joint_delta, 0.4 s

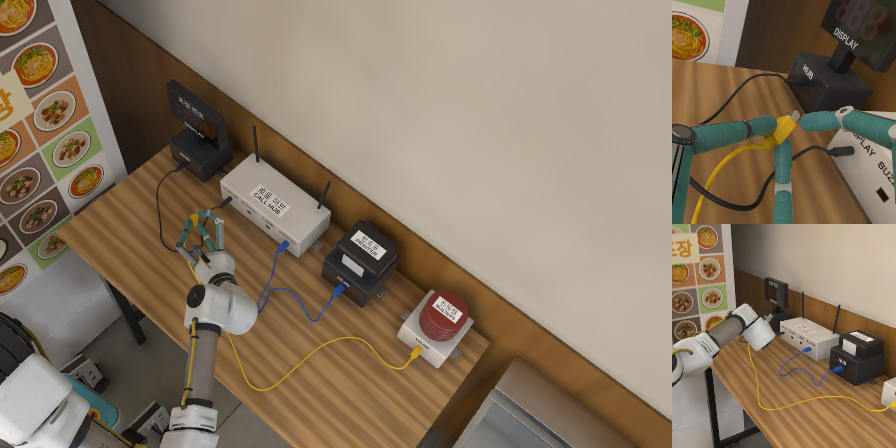R joints -8 45 -16 117 88 -31 47, 525 -132 89, 57 76 -31, 76 -63 -16, 19, tips 0 -14 201, 19 12 196, -11 5 202. Torso joints 437. Base. Camera -1 -660 1335, 48 17 -86, 49 -86 10

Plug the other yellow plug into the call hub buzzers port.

R450468536497497573639485t500504498i500500500m505493498 B500500500
